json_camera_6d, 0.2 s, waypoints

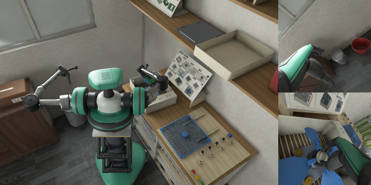R 117 -65 1936, 1 67 75, 89 34 -31, 29, tips 11 26 124, 25 67 126, 7 72 126, -10 43 56, -22 41 51. L -605 -114 1687, 0 67 75, 42 68 -61, 96, tips 15 12 123, 21 -106 124, 4 -106 125, -13 -107 122, -28 -104 102. Base. Camera 2271, -1 -67 -74
{"right": {"position": [0.117, -0.065, 1.936], "rotation": [0.458, -0.666, 0.589, 0.889, 0.335, -0.312], "gripper": 0.029, "thumb": [0.011, 0.026, 0.124], "index": [0.025, 0.067, 0.126], "middle": [0.007, 0.072, 0.126], "ring": [-0.010, 0.043, 0.056], "little": [-0.022, 0.041, 0.051]}, "left": {"position": [-0.605, -0.114, 1.687], "rotation": [0.909, -0.312, 0.276, 0.417, 0.676, -0.607], "gripper": 0.096, "thumb": [0.015, 0.012, 0.123], "index": [0.021, -0.106, 0.124], "middle": [0.004, -0.106, 0.125], "ring": [-0.013, -0.107, 0.122], "little": [-0.028, -0.104, 0.102]}, "base": [0.000, 0.000, 0.000]}

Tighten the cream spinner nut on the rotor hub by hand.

{"right": {"position": [0.117, -0.066, 1.935], "rotation": [0.469, -0.661, 0.586, 0.883, 0.349, -0.313], "gripper": 0.014, "thumb": [0.022, 0.057, 0.112], "index": [0.022, 0.051, 0.121], "middle": [0.005, 0.053, 0.118], "ring": [-0.010, 0.042, 0.056], "little": [-0.021, 0.041, 0.051]}, "left": {"position": [-0.605, -0.114, 1.687], "rotation": [0.909, -0.312, 0.276, 0.417, 0.677, -0.607], "gripper": 0.096, "thumb": [0.015, 0.012, 0.123], "index": [0.021, -0.106, 0.124], "middle": [0.004, -0.106, 0.125], "ring": [-0.013, -0.107, 0.122], "little": [-0.028, -0.104, 0.102]}, "base": [0.000, 0.000, 0.000]}
